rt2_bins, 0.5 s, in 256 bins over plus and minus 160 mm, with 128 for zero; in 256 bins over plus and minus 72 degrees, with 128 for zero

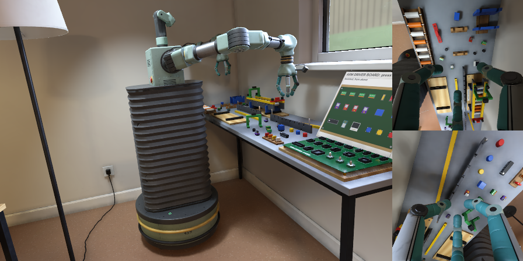R 553 -440 900, 0 0 -100, -100 0 0, 30, tips 0 -23 146, 20 11 146, -20 11 146. L 514 302 998, 6 -1 -100, 90 44 6, 71, tips 0 50 147, 35 -20 147, -35 -20 147. Base. Camera -241 -1632 1093, 24 94 -24, 96 -27 -10

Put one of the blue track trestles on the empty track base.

0 128 128 128 128 128 128 202 128 128 128 128 128 128 128 128 128 165 168 115 125 124 158 188 128 112 128 120 132 128 136 132 128 128 128 128
